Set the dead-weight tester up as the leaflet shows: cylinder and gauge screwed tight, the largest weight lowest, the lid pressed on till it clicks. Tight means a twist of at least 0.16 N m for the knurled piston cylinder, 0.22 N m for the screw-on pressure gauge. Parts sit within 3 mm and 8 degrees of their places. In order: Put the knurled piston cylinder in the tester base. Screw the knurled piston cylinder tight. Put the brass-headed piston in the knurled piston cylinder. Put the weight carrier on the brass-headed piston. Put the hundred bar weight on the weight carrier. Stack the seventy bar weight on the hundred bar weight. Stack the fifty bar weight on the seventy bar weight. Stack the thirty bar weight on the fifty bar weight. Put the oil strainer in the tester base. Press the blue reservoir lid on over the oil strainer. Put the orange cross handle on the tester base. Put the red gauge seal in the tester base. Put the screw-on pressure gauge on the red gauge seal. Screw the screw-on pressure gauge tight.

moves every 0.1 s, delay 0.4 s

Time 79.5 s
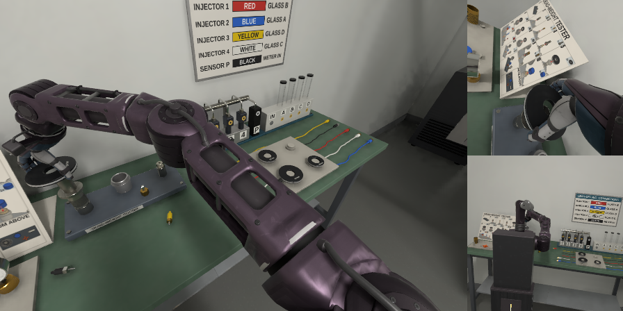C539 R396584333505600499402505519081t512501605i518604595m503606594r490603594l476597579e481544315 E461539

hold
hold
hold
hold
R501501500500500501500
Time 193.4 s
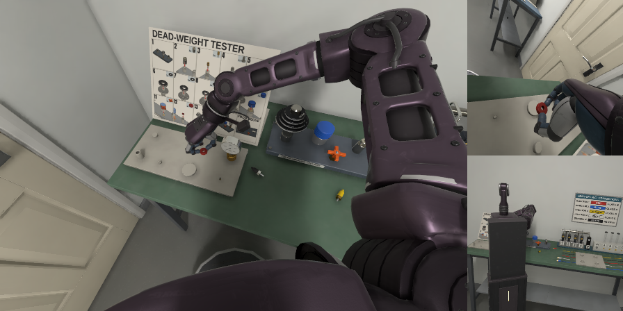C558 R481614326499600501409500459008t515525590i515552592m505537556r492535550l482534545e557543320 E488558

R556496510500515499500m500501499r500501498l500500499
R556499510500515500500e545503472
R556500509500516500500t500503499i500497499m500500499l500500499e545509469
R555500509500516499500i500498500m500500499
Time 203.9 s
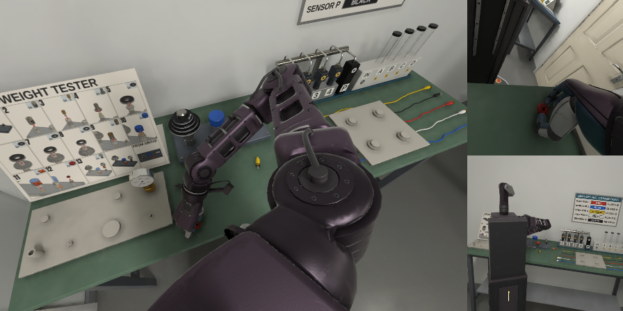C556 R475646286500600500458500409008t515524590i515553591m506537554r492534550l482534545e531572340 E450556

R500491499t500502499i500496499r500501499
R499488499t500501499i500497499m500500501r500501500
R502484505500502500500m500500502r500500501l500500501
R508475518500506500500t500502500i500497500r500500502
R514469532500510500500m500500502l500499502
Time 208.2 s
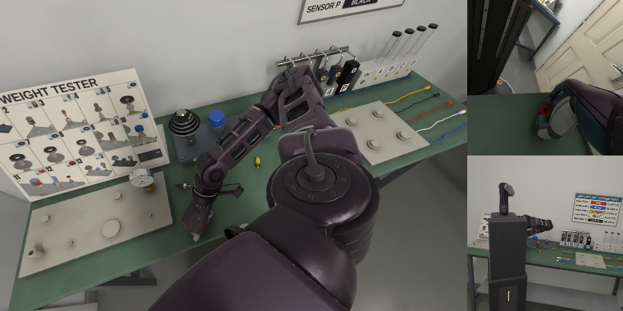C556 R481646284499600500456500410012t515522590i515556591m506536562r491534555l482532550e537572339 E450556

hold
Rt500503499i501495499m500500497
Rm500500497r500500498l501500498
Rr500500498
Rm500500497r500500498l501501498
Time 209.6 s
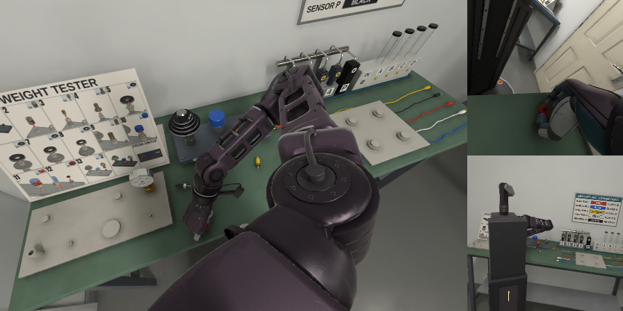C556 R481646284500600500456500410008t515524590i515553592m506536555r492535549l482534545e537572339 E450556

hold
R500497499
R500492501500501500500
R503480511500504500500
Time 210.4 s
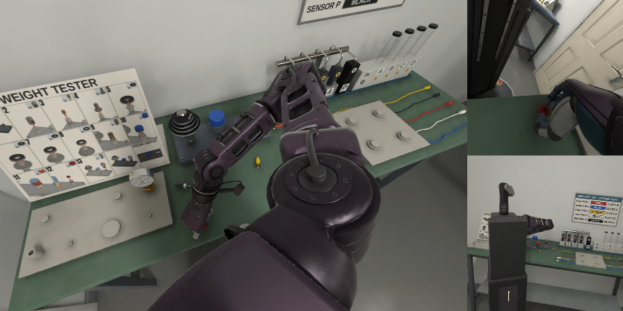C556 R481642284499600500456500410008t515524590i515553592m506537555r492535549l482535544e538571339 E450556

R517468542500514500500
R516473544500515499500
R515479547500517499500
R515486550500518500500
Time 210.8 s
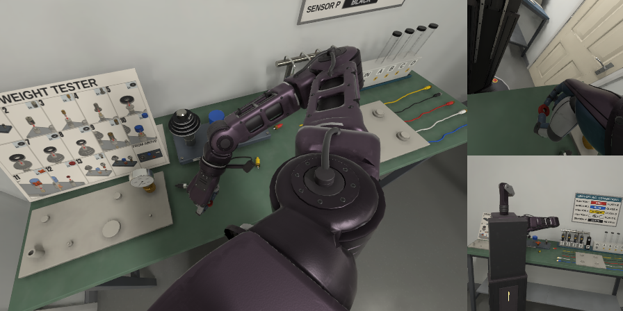C556 R486629298499600500444500417008t515524590i515553592m506537555r492535549l482535544e552561336 E450556

R517492550500519500500
R518497549500519499500
R518499548501519499500
R517501548501519500500
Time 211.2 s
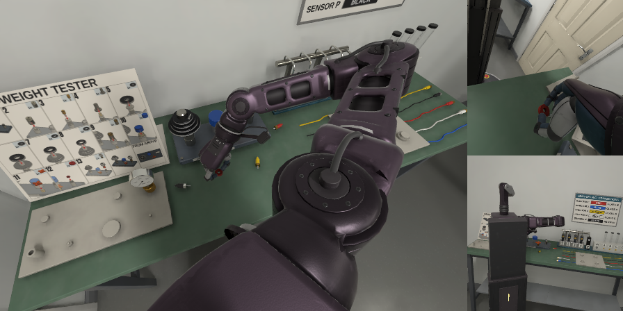C556 R492619316499600500428499431008t515524590i515553592m506537555r492535549l482535544e568555329 E450556

R517502548501520500500
R517502548501520500500
R517501547500520499500
R516501546500519499500
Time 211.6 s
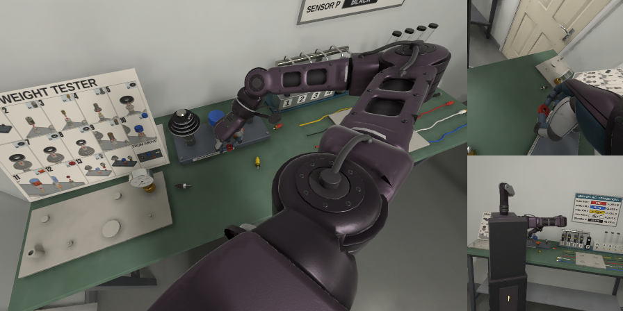C556 R499618335499600500413500451008t515524590i515553592m506537555r492535549l482535544e575553323 E450556

R516502545501519500500e498504502
R516503543501519500500
R517503542501519500500
R515503539501518499500
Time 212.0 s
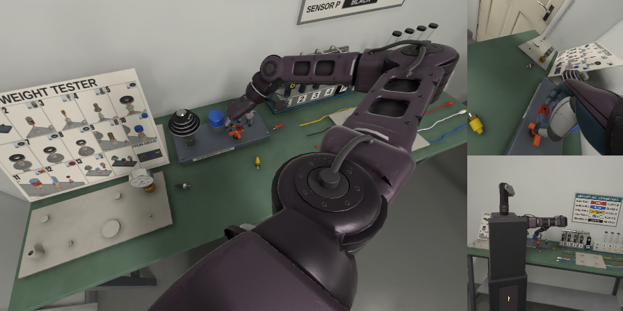C556 R506618353500600500403500476008t515524590i515553592m506537555r492535549l482535544e576552322 E450556

R513505535501516499500
R509509526500512500500
R505512517500508500500
R502510508
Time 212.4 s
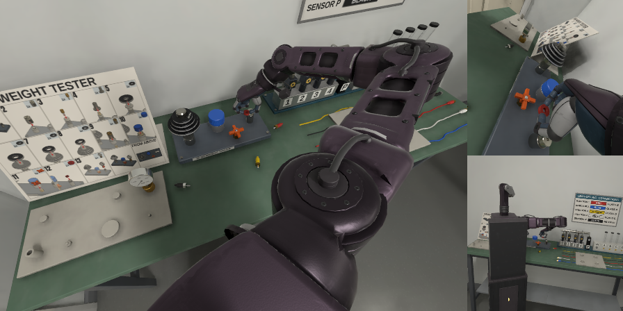C556 R513619370499600500400499502008t515524590i515553592m506537555r492535549l482535544e575552323 E450556

R500505502501502499500
R499502499
hold
hold
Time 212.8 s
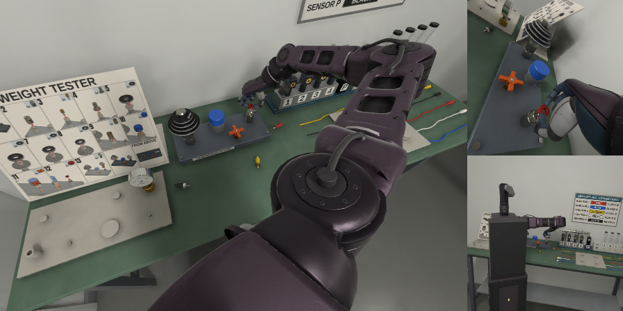C556 R517622380499600500401500517008t515524590i515553592m506537555r492535549l482535544e572554325 E450556

hold
R499500499
R499501499499500499500
R499503499499500498500
R499505499
R499505499
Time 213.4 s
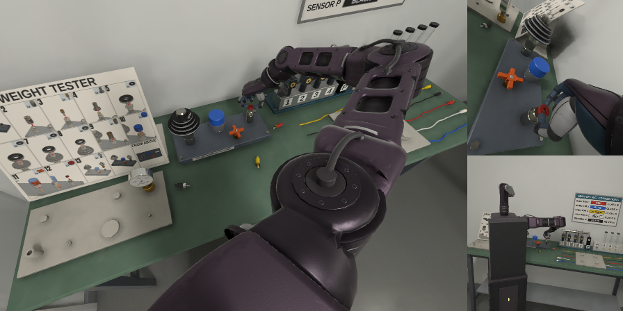C556 R517623380500600501402500518008t515524590i515553592m506537555r492535549l482535544e571554326 E450556

R499505499
R499504499
R499503499
hold
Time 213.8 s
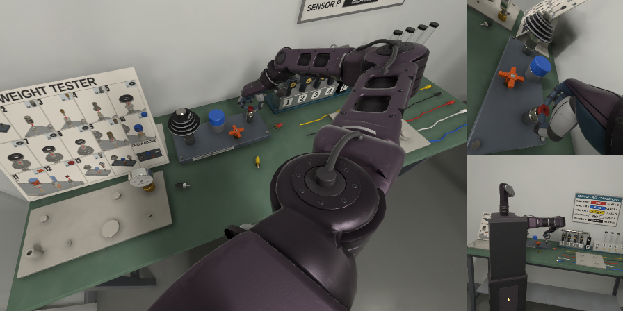C556 R517625380502600500402502517008t515524590i515553592m506537555r492535549l482535544e570554327 E450556

R499501499
Rt500501500r500500501l500500501
hold
hold
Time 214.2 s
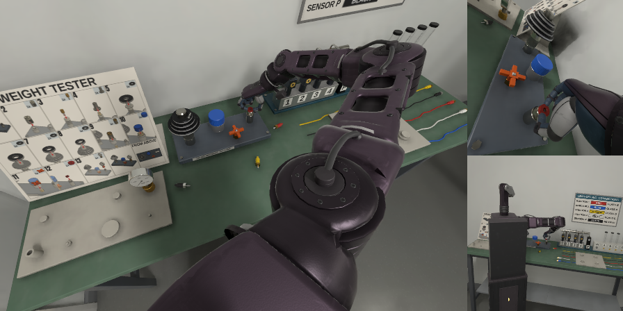C556 R517626380502600500402502518008t515524590i515553592m506537555r492535549l482535544e570555327 E450556

Rt500501500i500498499
Rt500500499i500500501r500500499l500500499
Rt500498500i500502500
Rt500495501i500504500
Rt499492500i499509499m500500502r500500501l500500501
Rt499495500m500499504r500498503l501498502
Ri499504500m500500505l500499502
Rm500500505r500498503
R499498499t500501500r500500502l500500501
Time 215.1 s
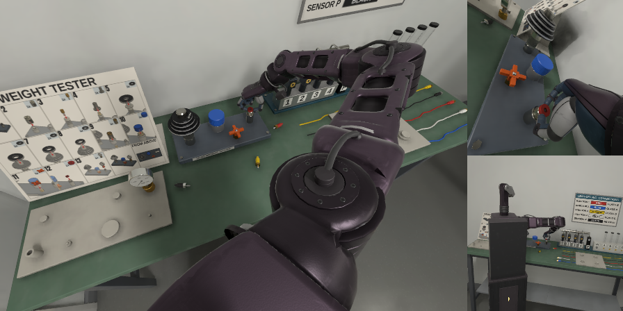C556 R517627380502600500402502518012t515521591i515555592m506537555r492535549l482535544e570555327 E450556

R499495500r500500502l500500501
R499492500l500500501
R499488499r500500502l500500501
R499483498l500500501
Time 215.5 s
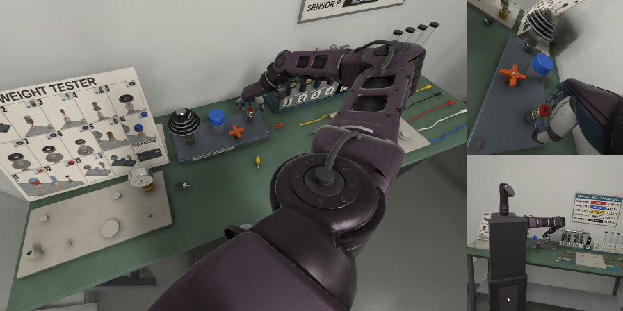C556 R517627380502600500402502518020t514516591i514562591m506537560r492533552l482533546e570555327 E450556

R499474498l501499503
R499475499
R499485499l500500501
R499496499
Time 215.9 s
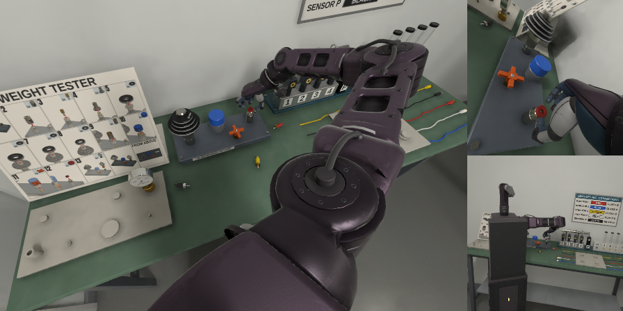C556 R517624380502600500402502518020t514517591i514562591m506537562r492533554l482533547e570554327 E450556

hold
hold
hold
hold
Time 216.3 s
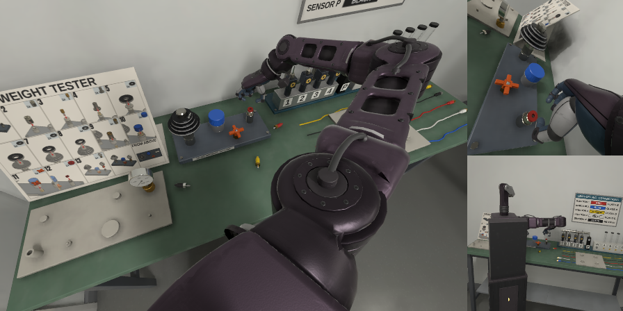C556 R517616380502600500402502518019t514517591i514562591m506537562r492533555l482532550e572553325 E450556

Rt500498503i500503505m499500504
Rt500491510i501512512m499503519
Rt500481513i503521512m499522536
Rt500477509i505522507m500544537
Rt500482503i505512502m500547523
Rt499491500i504505500m502530506
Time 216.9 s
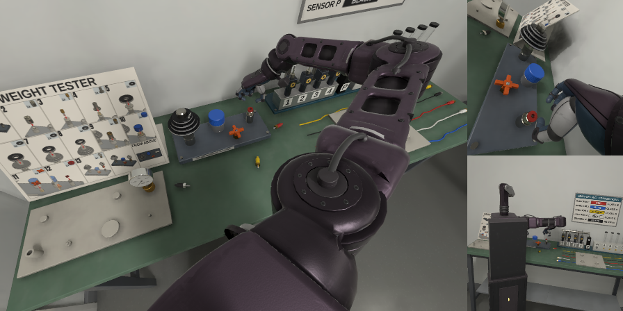C556 R517616380502600500402502518020t514517591i514562593m505537563r492533555l482533550e572553325 E450556

Rt499496499i502502500m501515500
hold
Rm500503500
R498497498t500509501i500495501m500494500
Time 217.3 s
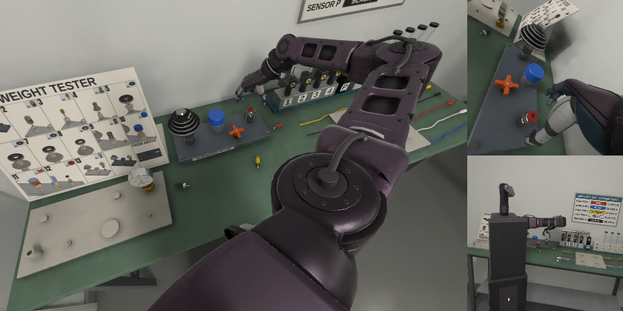C556 R517616380502600500402502518075t514493604i518587605m504575606r492533555l482533550e572553325 E450556

R490490491500503500500t500516501i500488500m500488499
R480480482500506500500i500490500m500489500
R471471475500508500500t500511500i500494499m500488500
R466465471500510500500i500493499m500490500
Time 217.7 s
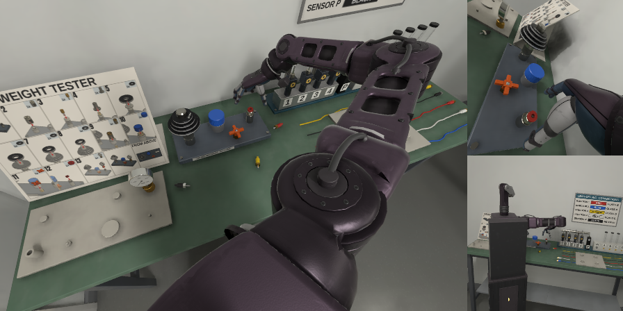C556 R517616380502600500402502518081t513490603i520587605m505589605r492533555l482533550e572553325 E450556

R464462469500511501500t500504500i500496500m500495500
R464463468500511501500i500496500m500496500
R461466466500512501500t500503500i500499500m500499500
R458473464500514500500t500506500i500498500m500497500r500501498l501500499
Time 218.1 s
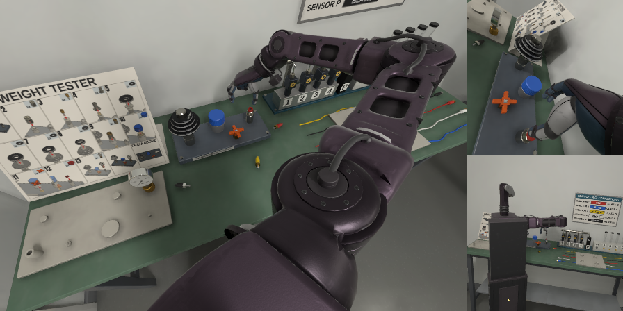C556 R509608373502600500403502525055t513507605i520575606m505574605r492533555l482533550e574551323 E450556

R454482462499516500500t500502500i500499500m500499500r500501500l501500500
R453491462499517501500t500498500i500499500r500500501
R453497461500518501500i500499500l500500501
R455500461500518501500
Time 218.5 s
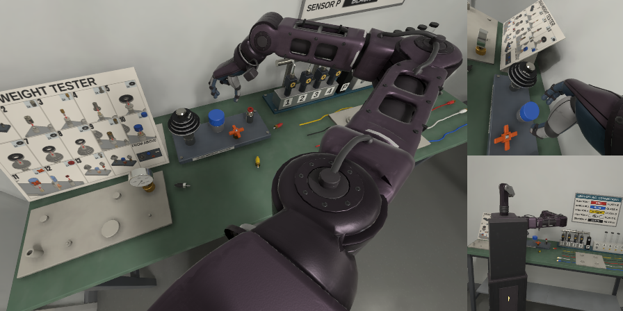C556 R494594361501600500408501540047t513511605i520570605m505570605r492533555l482533550e575550323 E450556

R462501466500516501500e454505524
R467501471499514501500e456498520
R471502474499512500500
R468505471499512500500e449475514
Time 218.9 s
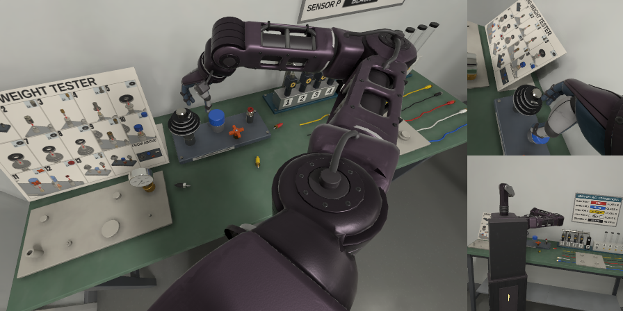C556 R477591346501600500420501560046t513510605i520569605m505568605r492534556l482533550e564552331 E450556

R464509468500514500500e437449509
R460513466501516500500e423438501
R459518464501518499500e411445490
R459520464501518499500e410462481
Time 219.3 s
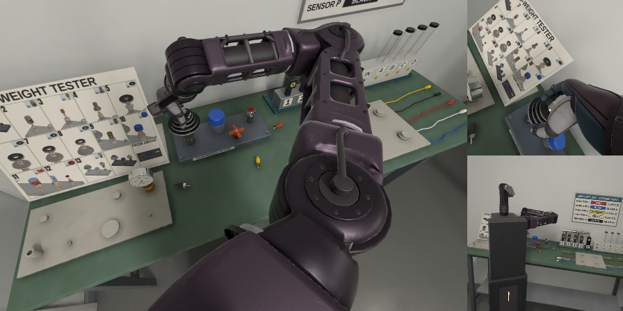C556 R464592335500600499432501574046t513510605i520569605m505568605r492534556l482533550e547553339 E450556

R461520467500517500500e416473472
R468520472500514501500e432481470
R478520479500509501500e451490475
R488517487500505500500e469496482
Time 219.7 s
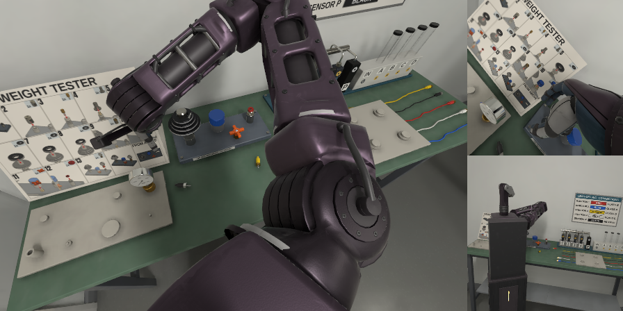C556 R449598322501600500449500586046t513510605i520569605m505568605r492534556l482533550e518533340 E450556

R496511494500502500500e484497490
Re494496494
hold
R500500498
